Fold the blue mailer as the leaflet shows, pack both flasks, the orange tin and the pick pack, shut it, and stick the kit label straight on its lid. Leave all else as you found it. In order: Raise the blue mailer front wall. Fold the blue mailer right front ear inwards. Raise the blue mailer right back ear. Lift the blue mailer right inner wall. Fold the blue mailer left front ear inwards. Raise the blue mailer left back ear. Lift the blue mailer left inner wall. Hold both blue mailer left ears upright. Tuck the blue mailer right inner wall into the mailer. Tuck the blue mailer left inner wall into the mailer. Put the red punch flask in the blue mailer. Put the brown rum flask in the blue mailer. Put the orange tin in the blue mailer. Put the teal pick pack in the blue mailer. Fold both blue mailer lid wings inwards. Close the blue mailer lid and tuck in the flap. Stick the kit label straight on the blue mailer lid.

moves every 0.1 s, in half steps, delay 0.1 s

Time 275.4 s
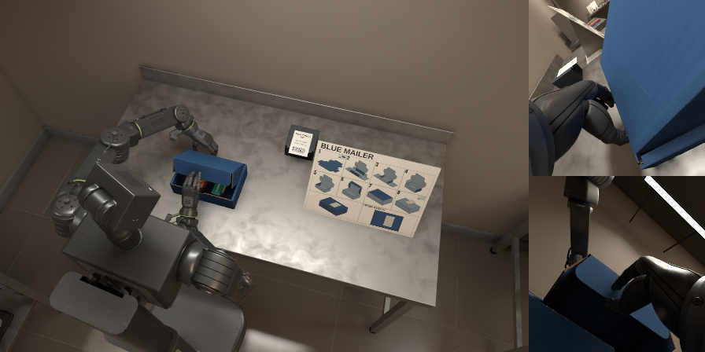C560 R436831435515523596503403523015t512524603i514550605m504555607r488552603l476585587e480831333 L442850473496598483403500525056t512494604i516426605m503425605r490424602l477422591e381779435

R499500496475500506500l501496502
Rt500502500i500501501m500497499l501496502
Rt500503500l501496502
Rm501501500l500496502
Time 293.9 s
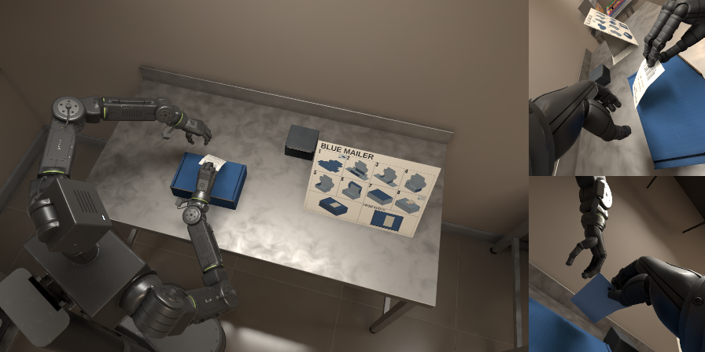C560 R454822441523544587511410543000t514536604i520545605m506542605r492536547l482535542e468823323 L442821468500600501400500500036t513485605i517437605m503436605r490436602l477434592e353751444

hold
Rt501518492m499489494
hold
hold
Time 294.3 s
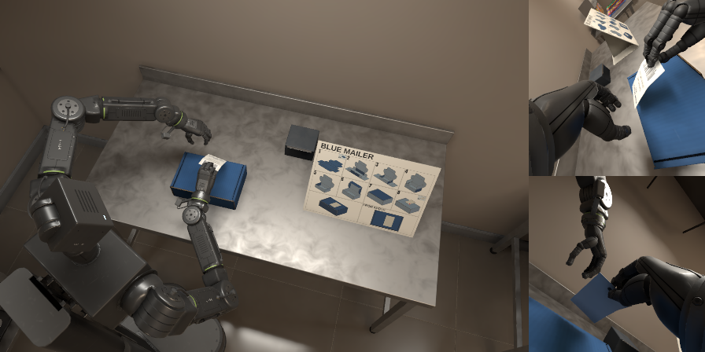C560 R453821441523544587511410543000t513536604i520545605m503542605r492536547l482535542e468823323 L441821468500600501400500499036t513485605i517437605m503436605r490436602l477434592e353751444

R501500496t501518492m501491495
R499506496500496494500
R498516495498490489500
R498530493494484481500
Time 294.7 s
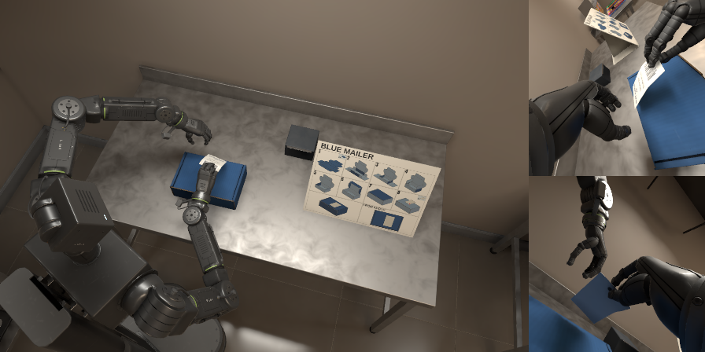C560 R453823441523544587508410543000t513536604i520545605m502541605r492536547l482535542e469823322 L441821468500600501400500500036t513485605i517437605m503436605r490436602l477434592e353751444

R499538491492482480500
R498540487490486486500
R497536484491492495500
R495532483489496500500t500518492m502492495
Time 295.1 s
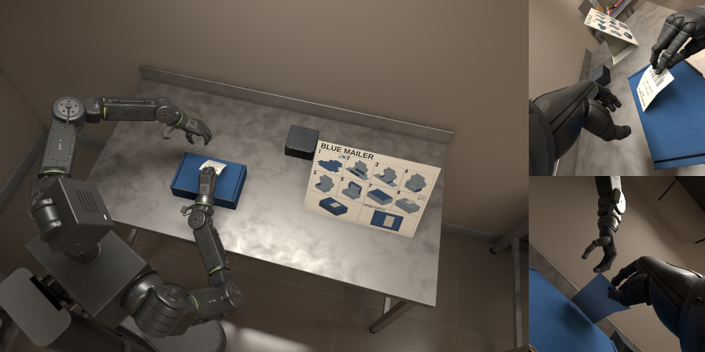C560 R452829440519546587496412548000t513536604i520545605m502541605r492536547l482535542e472822321 L441821468500600501400500500036t513485605i517437605m503436605r490436602l477434592e353751444

R495530483489498502500
R497528484486500503500
R497528484486500503500
R498522487486500503500
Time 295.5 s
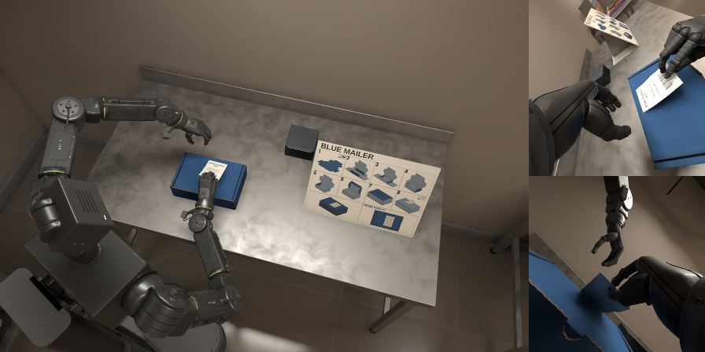C560 R452835437518553583497416554000t513536604i520545605m502541605r492536547l482535542e472823318 L441821468500600501400500500036t513485605i517437605m503436605r490436602l477434592e353751444

R498516489489500502500
R498508493493500502500t499518492i498492497m503491495
hold
hold
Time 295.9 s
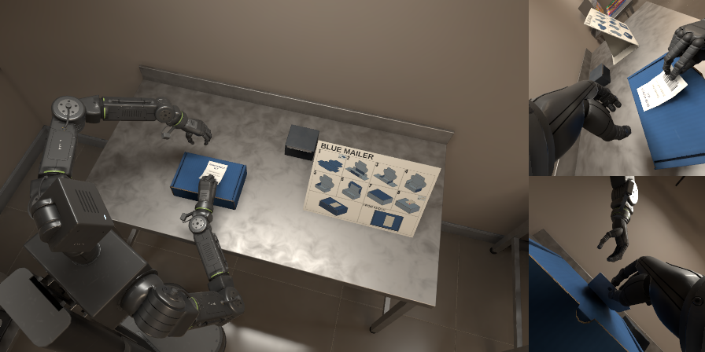C560 R451837436517557580498419558000t512536604i519545605m502541605r492536547l482535542e472823318 L441821468500600501400500500036t513485605i517437605m503436605r490436602l477434592e353751444

hold
hold
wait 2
Rt498518492i499491496
R501498498
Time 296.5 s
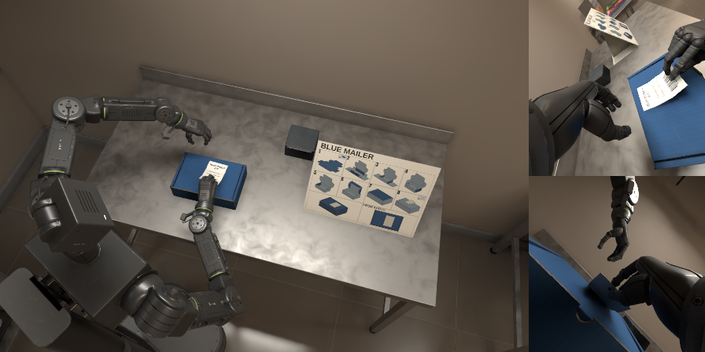C560 R451837436517557580498419558000t512536604i519545605m502541605r492536547l482535542e472823318 L441821468500600501400500500036t513485605i517437605m503436605r490436602l477434592e353751444

hold
hold
Ri498492497m503490494 L527520472500512500500
R501498496500498500500 L555544448500524500500
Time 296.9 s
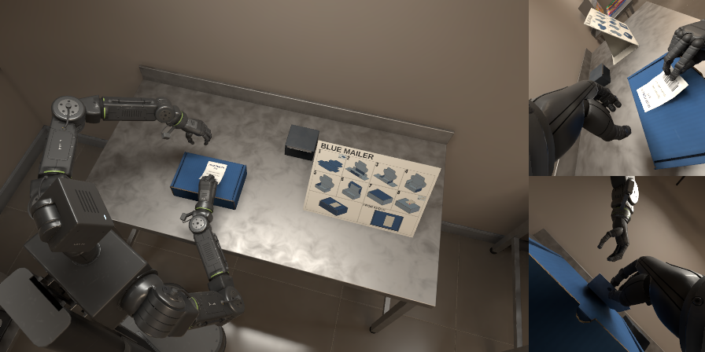C560 R451837436517557580498419558000t512535604i520544605m502541605r492536547l482535542e472823318 L441821468500600501400500500036t513485605i517437605m503436605r490436602l477434592e354752444

R501498496 L578562426500534500500
R501498496500496500500 L581568425500534500500e587550495
R501498498 L556572440500524500500
L525574456
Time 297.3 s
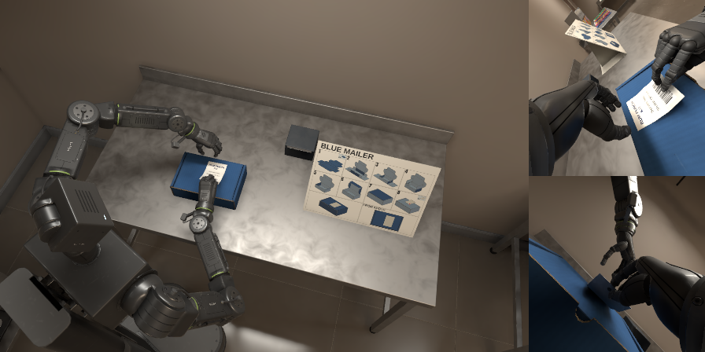C560 R451837436516557580497419558000t512535604i520544605m502541605r492536547l482535542e473822318 L453831457499600500402499518036t513485605i517437605m503436605r490436602l477434592e367760444

L503562474501504498500
L495544485
L496526492
L499516496
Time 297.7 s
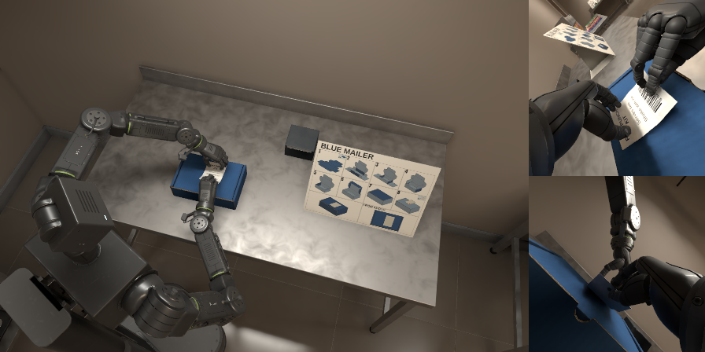C560 R451837436516557580497419558000t512535604i520544605m502541605r492536547l482535542e473822318 L455842453500600500402500521036t513485605i517437605m503436605r490436602l477434592e368765443

Rt497518491i497491496m502489493 L501508496
hold
hold
Rm500491495 L499504497
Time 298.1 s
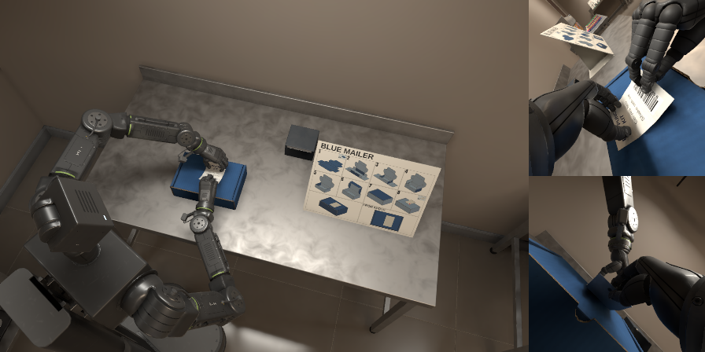C560 R451837436516557580497419558000t512535604i519544605m505542605r492536547l482535542e473822318 L455843453500600500402500521036t513485605i517437605m503436605r490436602l477434592e369766443

L499510497i501498500
L499514497
Lm500500501
L497514497i500499501
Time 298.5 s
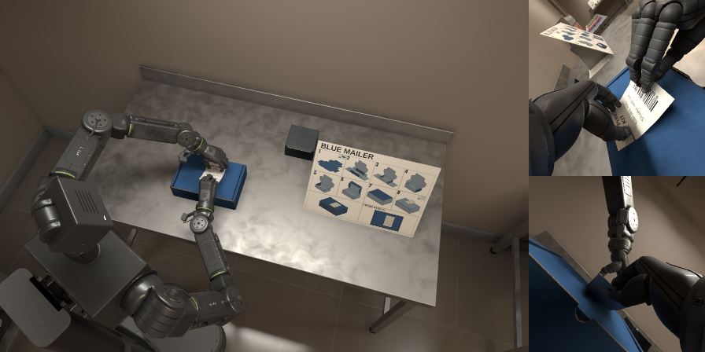C560 R451837436516557580497419558000t512535604i519544605m505542605r492536547l482535542e473822318 L455843453500600500402500521037t513486604i518436605m503437605r490436602l477434592e369766443

Lt500498500
hold
L496514499t500497500
hold
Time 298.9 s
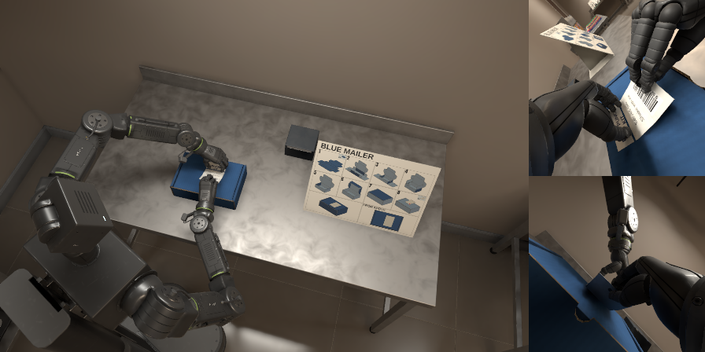C560 R451837436516557580497419558000t512535604i519544605m505542605r492536547l482535542e473822318 L455843453501600500402501521037t513486604i518436606m503437605r490436602l477434592e369766443

Rt499509496i500496498m500496497 L496516499
Rt499500500i500499500m500499500 L496520499i499500500m500499501
Rt500499500i500501500m500501500 L496522499t500496500
Rt500499500i500502500m500502500 Lm501498501
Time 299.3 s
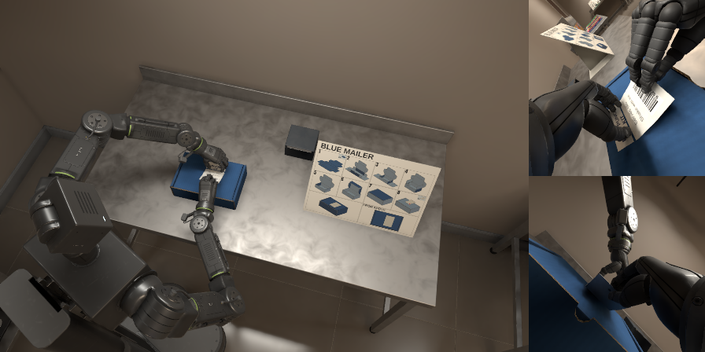C560 R451837436516557580497419558000t512533604i519545605m505542605r492536547l482535542e473822318 L455843453501600500402501521037t512486604i518436606m503437605r490436602l477434592e369766443

Rt500499500i500503500m500503500
Rt500498499i500503500m500503500
Rt500491499i500509500m500510500r500499503l500498502 L496524499t500495500
Rt500487499i500510500m500512500l500498504
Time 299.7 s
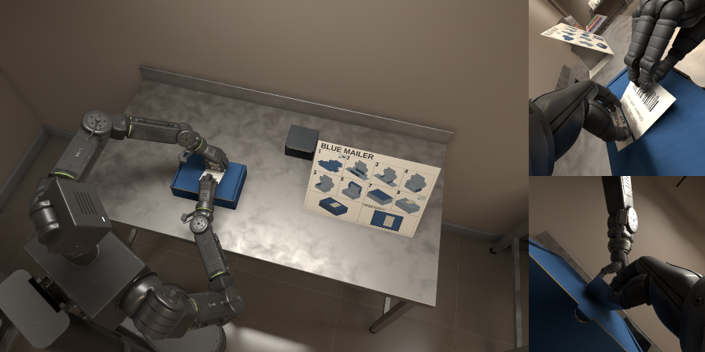C560 R451837436516557580497419558007t512529604i519549605m505547605r492535547l482535543e473822318 L455843453501600500402501521037t513486604i518436606m504437605r490436602l477434592e369766443

Rt500487499m500510500r500499506
Rt500491499i501504500r500499503l501500505 Li499500499m500498501
Rt499494500 Lt500495500
Rt499497500r500500502 Lt500494500
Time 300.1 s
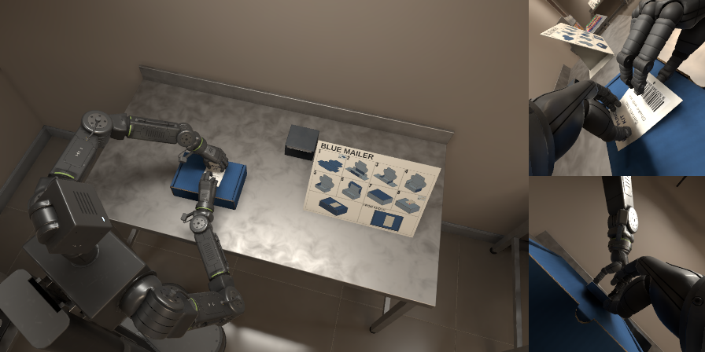C560 R451837436516557581497419558028t513517604i520557605m505557605r492534552l482533548e473822318 L455843453500600501402500521037t513486604i517436605m504436605r490436602l477434592e369766443

R501500496498500499500
R501504496494500500500t499500500l500500501 Lt500496500i501499501
R501506496488500504500t499501500r500500502 Lt500493499i501502500m500501500
R499506496481500506500t499503501 Lt500489498i500505500m500502500
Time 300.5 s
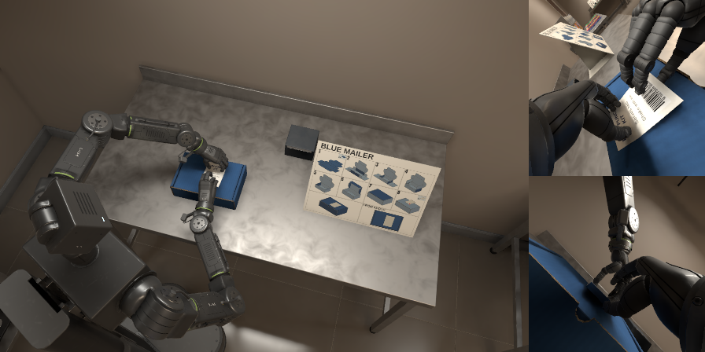C560 R451838436516559579497420560029t513516604i520557605m505557605r492534554l482533550e473822318 L455843453500600501402500521037t513486604i517436605m504436605r490436602l477434592e369766443

R499504496474500507500t500504501 Lt501487498m500503500
R499502491469500508500t500504500 Lt501486498i500505500
R497500486465500508500t500503500
R494498481465500508500 Lt500494499m500501500
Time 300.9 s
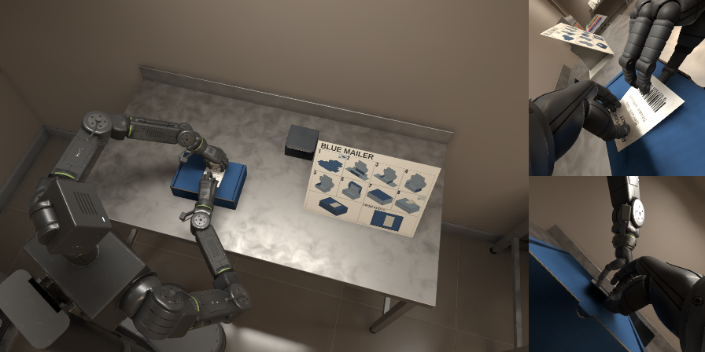C560 R451838434514570570500429571025t513520604i520558605m505557605r492534555l482533550e478819320 L455843453501600500402501521029t513480603i517437605m504438604r490436602l477434592e369767443

R494494476465498508500 Lt500501500i500502500m500499500
R486492476469498508500e565430539 Lt499505501m500498501
R488494481476498506500e589380571 L492524499t499506502i500500501
R498498487486500503500e583370577 Lt499507502i500499501m500497501
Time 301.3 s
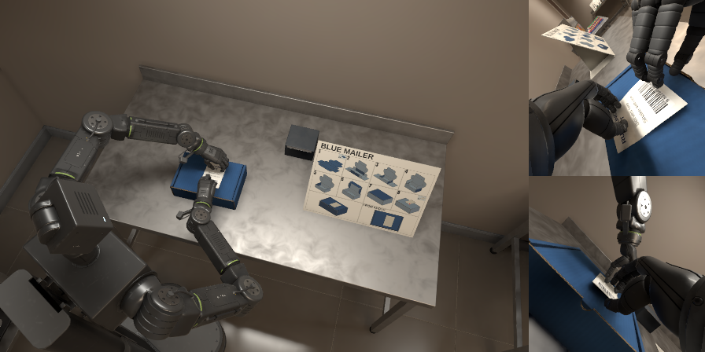C560 R448838430509583555502445583024t513521604i520558605m505557605r492534555l482533550e490807327 L456843453502600500402502521023t513475602i517439604m504440604r490436602l477434592e369767442

R509502493e553406553 L492526499
Lt499508502
hold
Lt499509502
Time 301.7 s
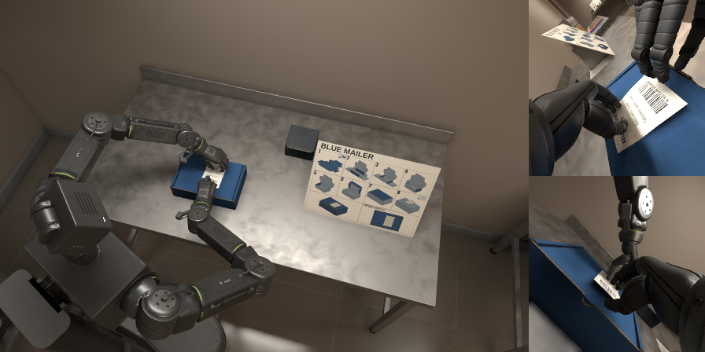C560 R449838428509585552503447585023t513521604i520558605m505557605r492534555l482533550e497795333 L456843453502600500402502521023t513475603i517439604m504439604r490436602l477434592e369767442

hold
Li501498501
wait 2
R499502504
R498502506
hold
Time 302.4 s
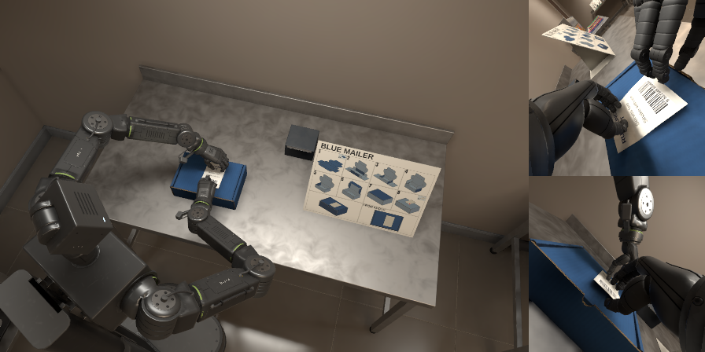C560 R449838429509585552503447585023t513521604i520558605m505557605r492534555l482533550e496795334 L456843453502600500402502521024t513475603i517439604m504439604r490436602l477434592e369767442

hold
hold
R520488497505496504500 L490514498500502506500
R542474490512492509500 L488504498499504508500
R573460482520486516500 L488494498
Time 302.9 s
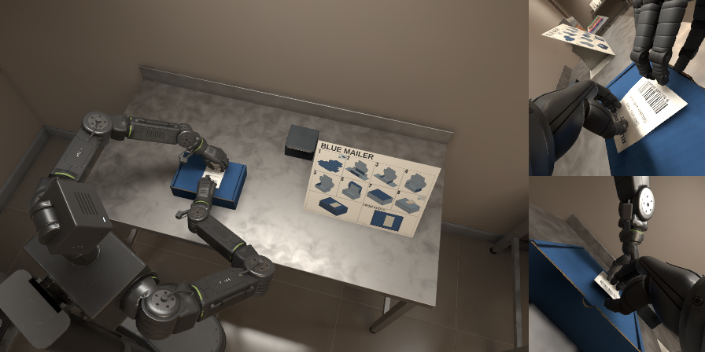C560 R451837429507584553503446584023t513521604i520558605m505557605r492534555l482533550e498794331 L455843453501600500402501521026t513476603i517437605m504438604r490436602l477434592e369767443

R590452475525482520500 L492488493
R602452471530480524500 L492482482i500501500
R603460467532478524500 L491478471501500503500t500502500
R601468469530476524500 L488484464e497472503
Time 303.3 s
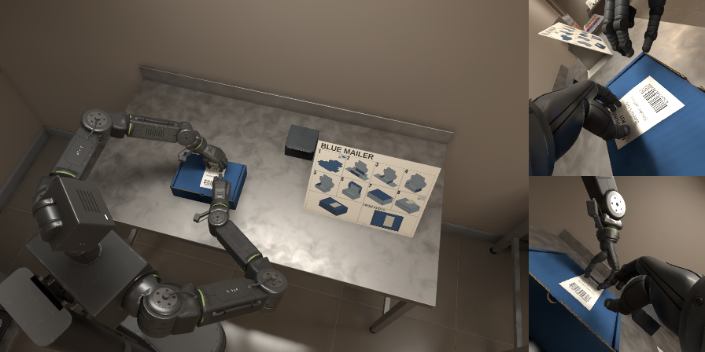C560 R465829426492576565502435576023t513521604i520558605m505557605r492534555l482533550e505794314 L454841452499600500403499522034t512483605i518437605m504437605r490436602l477434592e367764443

R600478471527478520500 L488494462e497476501
R593488472524482517500 L490506469
R584494473520486516500 L491516478
R559498479515492512500 L494516487
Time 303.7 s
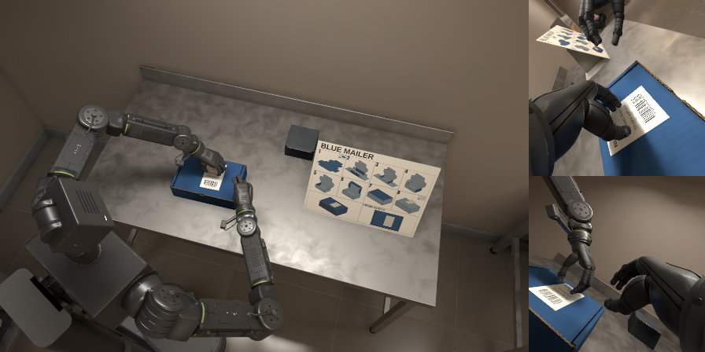C560 R481824423474563573501424565023t513521604i520558605m505557605r492534555l482533550e494810301 L453841446498600500403498522035t512484604i518437605m504437605r490436602l477434592e367761443

L496516492
R508500495 L498510495
L499506497
hold
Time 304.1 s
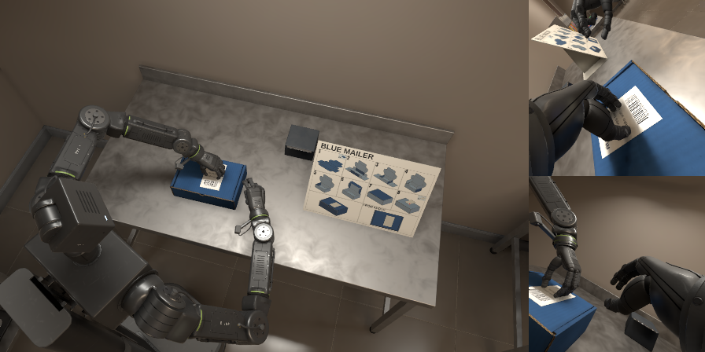C560 R486824421469558575503421562023t513521604i520558605m505557605r492534555l482533550e490814301 L452843445498600500403498522035t512485604i518437605m504437605r490436602l477434592e367762443

hold
Li500499500m499499501
hold
hold
R499498497 Lm500498501
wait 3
L498504499
L498508499m500497501
L496512499
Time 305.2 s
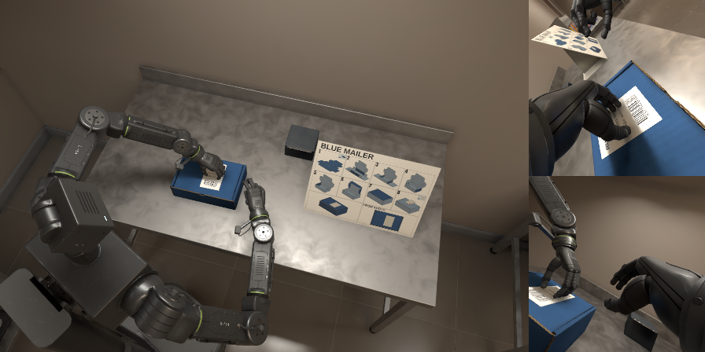C560 R486824420470558576503421562023t513521604i520558605m505557605r492534555l482533550e490814300 L452843445498600500403498522035t512485604i518436605m503437605r490436602l477434592e367762443

R498500499 L496514499m500497502
Lm500496502
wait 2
L498506499499500502500m500495502
L501502498500498500500
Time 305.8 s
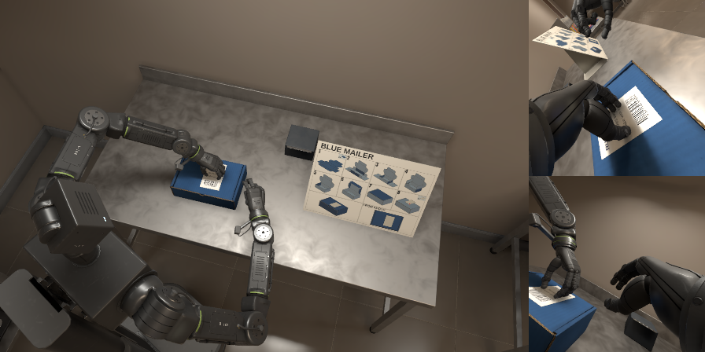C560 R486824420470558576503421562023t513521604i520558605m505557605r492534555l482533550e490814301 L452843445499600500403499522035t512485604i517437605m503438605r490436602l477434592e367763443

L501494498
L499486496t501501500
Re504494501 L497480486m499495502
L494478475m500499500
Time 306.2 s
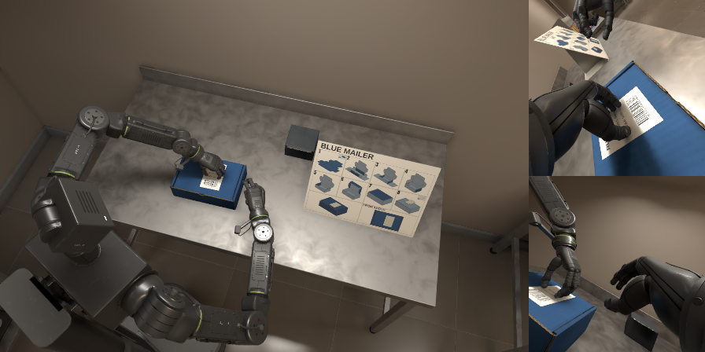C560 R486824421469558575503421562023t513521604i520558605m505557605r492534555l482533550e490814300 L453842445499600500402499521038t513485604i517436605m503433606r490436602l477434592e366761444

L490484464m500503499
L488494457t499499500
L488506462
L491516471e509492499
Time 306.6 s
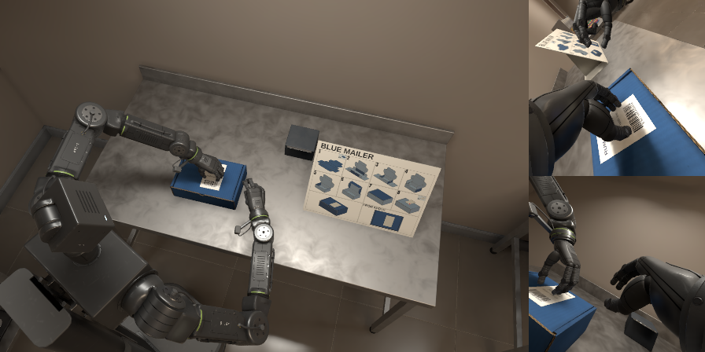C560 R486824420470558576503421562023t513521604i520558605m505557605r492534555l482533550e490813300 L451840439499600500402499521037t513485604i517436605m503435606r490436602l477434592e366757444

L494522481
L495524490
L498518495
L497512497
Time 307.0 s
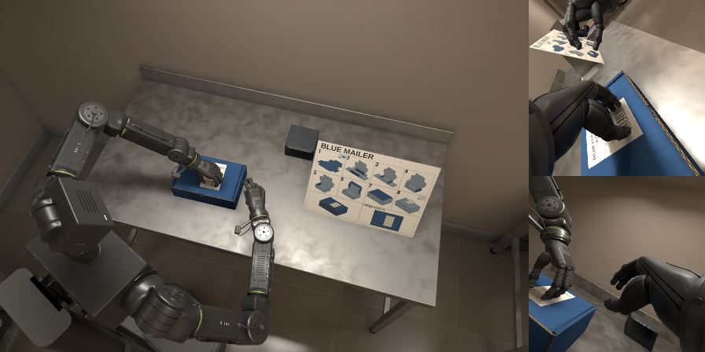C560 R486824420470558576503421562023t513521604i520558605m505557605r492534555l482533550e490813300 L451843436499600500402499521036t512485604i517436605m503436605r490436602l477434592e368757444

hold
hold
L497502497t501504500i500497500m501497501r500497500l500497500
L497496497t501511500i500490500m501490501r500491500l500491500
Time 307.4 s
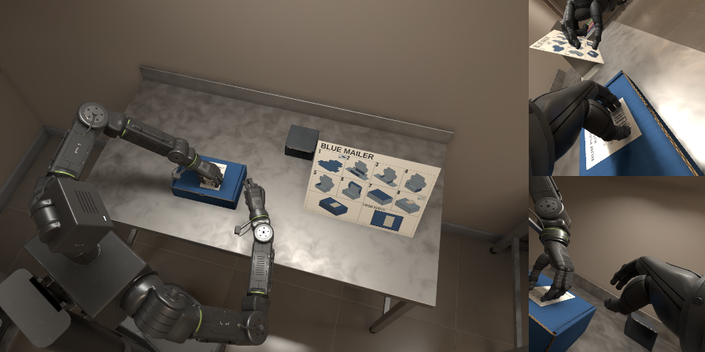C560 R486824420470558576503421562023t513521604i520558605m505557605r492534555l482533550e490813301 L451843436500600500402500521036t512485604i517436605m503436605r490435602l477434592e368757444

L497484497t501519499i501483499m501483500r500486500l500488499
L496470499t500515500i500484500m501479500r500487500l500490497
L492444504t500508500i500492500m500488499l500494498
L482424508500496500500t500501500i500499500m499498500
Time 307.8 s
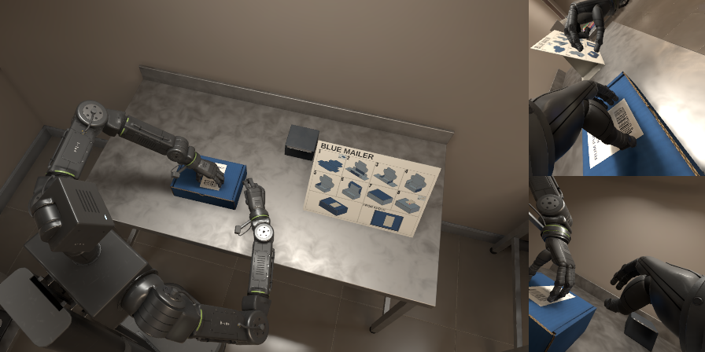C560 R486824421469558576503421562023t513521604i520558605m505557605r492534555l482533550e490813300 L450839436499600500402499521074t513503604i518418605m504416605r489420602l477422591e366755444

L456426520499490497500i500502500m499503500
L431442532499484496500e403482499
L410460542498480493500e388492493
L405466544498478493500e380506486
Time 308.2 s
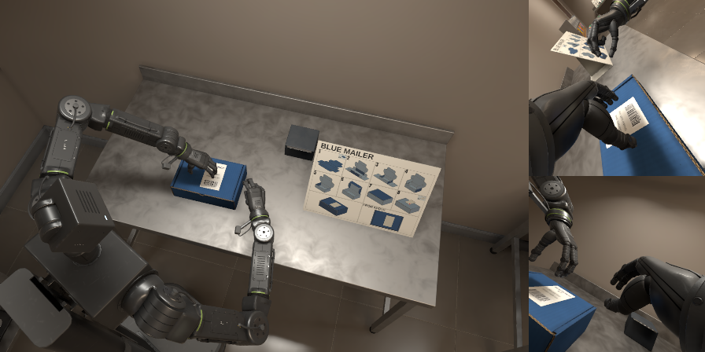C560 R486824420469558576503421562023t513521604i520558605m505557605r492534555l482533550e490814300 L441828441502600500401502514070t513502604i518419605m503419605r489419602l477420590e351750443

L403468543498478493500e382514478
L403468543500478494500
L401470543500478494500
L407472538499480496500
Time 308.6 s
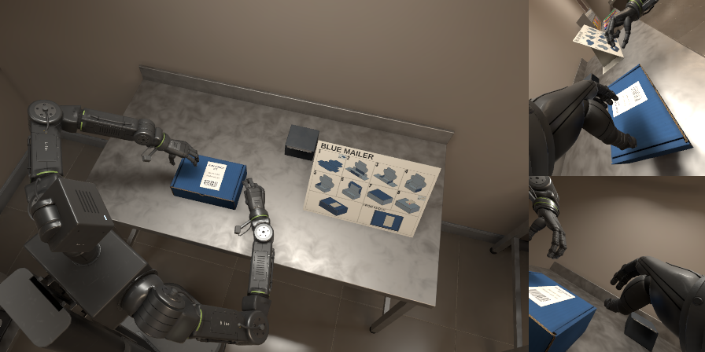C560 R486824421470558576503421562023t513521604i520558605m505557605r492534555l482533550e490814300 L424823449506600500400506501070t513502604i518419605m503419605r489419602l477420590e331752439

L435478527499486496500
hold
L490496503500498500500
L501500498
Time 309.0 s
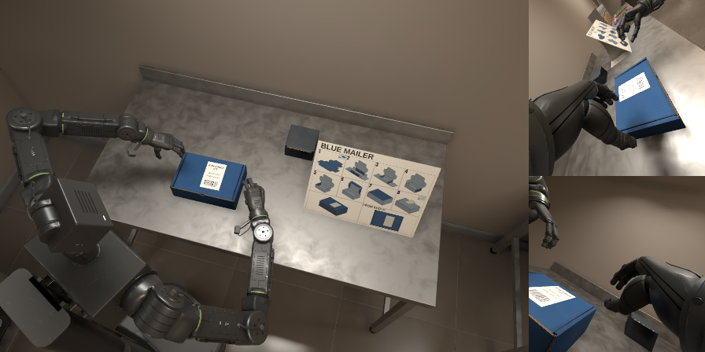C560 R486824421470558576503421562023t513521604i520558605m505557605r492534555l482533550e490814300 L416820453508600501401508494070t513502604i518419605m503419605r489419602l477420590e322753434

hold
hold
R503494492t500494500i500506500m500506500
R509490488t500488500i500512500m500512500
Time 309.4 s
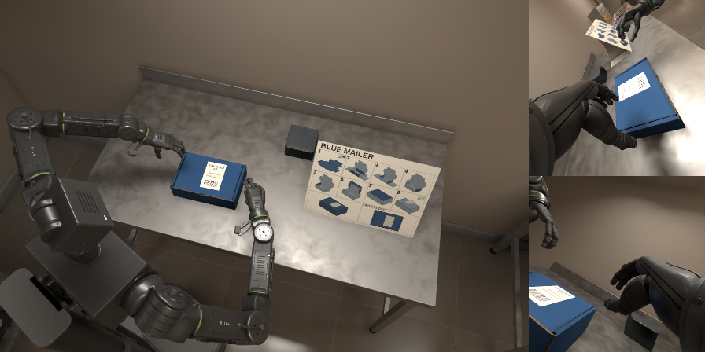C560 R486824420470558576503421562026t513520604i520559605m505559605r492534555l482533550e490813300 L416821452508600500400508494070t513502604i518419605m503419605r489419602l477420590e322753434

R514488486t500484500i500516500m500516500
R516486487t500484500i500515500m500515500
R514486486
R514486486
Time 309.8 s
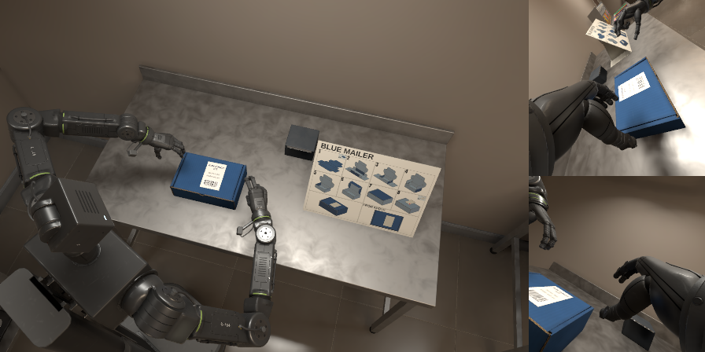C560 R489822419470558576503421562063t513502605i520577605m505577605r492534555l482533550e492812298 L416821452508600500400508494070t513502604i518419605m503419605r489419602l477420590e322753434

R514486486
R513486488
R513486488
R514488486
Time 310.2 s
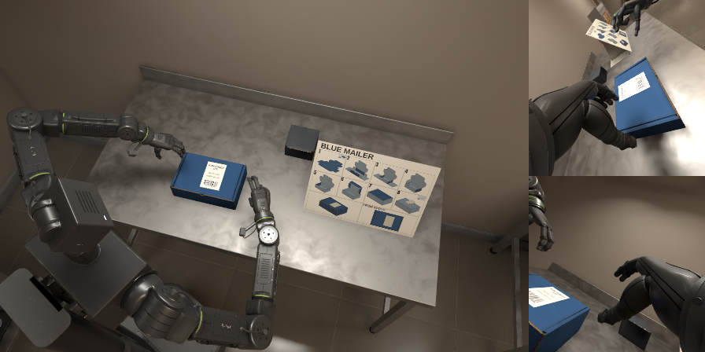C560 R491819417470558576503421562066t513500605i520578605m505578605r492534555l482533550e493811297 L416821452508600500400508494070t513502604i518419605m503419605r489419602l477420590e322753434

R514488486
R514488486
hold
R505494493
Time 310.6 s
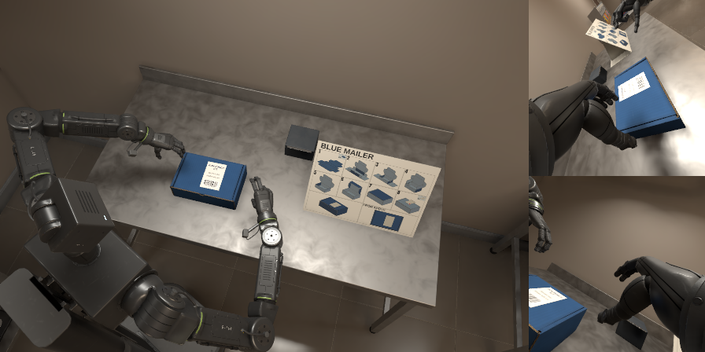C560 R493818415470558576503421562066t513500605i520578605m505578605r492534555l482533550e494809295 L416821452508600500400508494070t513502604i518419605m503419605r489419602l477420590e322753434

hold
hold
hold
hold
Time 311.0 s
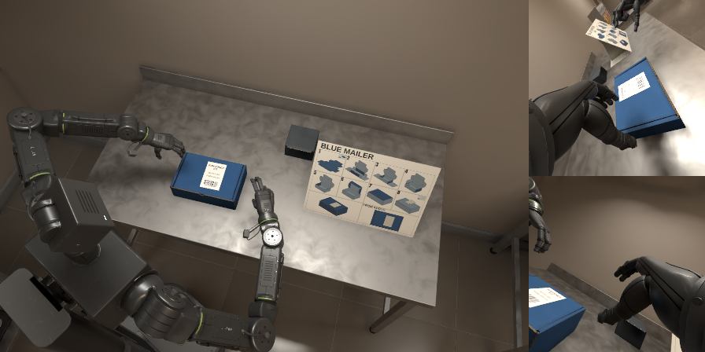C560 R494817415470558576503421562066t513500605i520578605m505578605r492534555l482533550e495809295 L416821452508600500400508494070t513502604i518419605m503419605r489419602l477420590e322753434

hold
hold
hold
hold
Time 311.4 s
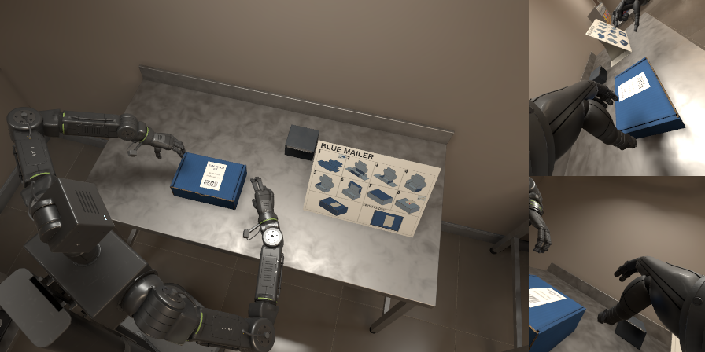C560 R493817415470558576503421562066t513500605i520578605m505578605r492534555l482533550e495809295 L416821452508600500400508494070t513502604i518419605m503419605r489419602l477420590e322753434

done
